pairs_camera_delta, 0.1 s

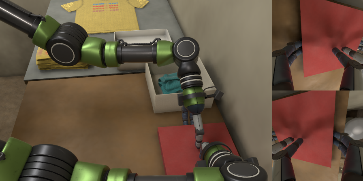R 183 216 649, 6 49 87, 12 86 -50, 80, tips 0 -49 146, 12 49 147, -12 49 147. L 170 125 747, 12 89 44, 6 43 -90, 81, tips 0 49 146, 12 -49 147, -12 -49 147. Base. Camera 636, -1 -73 -68

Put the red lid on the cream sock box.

R: position x=+0 y=-17 z=-10 grip=-1 thumb thumb_x=+0 thumb_y=-1 thumb_z=+0 index index_x=+0 index_y=+0 index_z=+0 middle middle_x=+0 middle_y=-1 middle_z=+0 | L: position x=+0 y=-12 z=-17 rotation rx=+0.0 ry=+0.0 rz=-0.1 grip=-1 thumb thumb_x=+0 thumb_y=+0 thumb_z=+0 index index_x=+0 index_y=+1 index_z=+0 middle middle_x=+0 middle_y=+1 middle_z=+0 | base forward=+0 left=+0 turn_left=+0.0
